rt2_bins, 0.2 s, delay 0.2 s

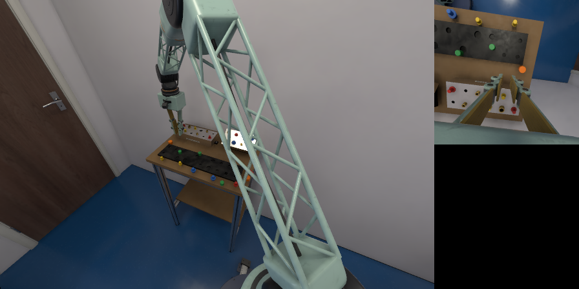R 897 115 978, 1 -1 -100, 71 71 0, 22. Base. Head -21 39. Camera 60 179 1523, 72 -28 -63, -36 -93 0

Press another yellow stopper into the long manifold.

0 109 148 125 128 128 128 223 128 128 128 128 128
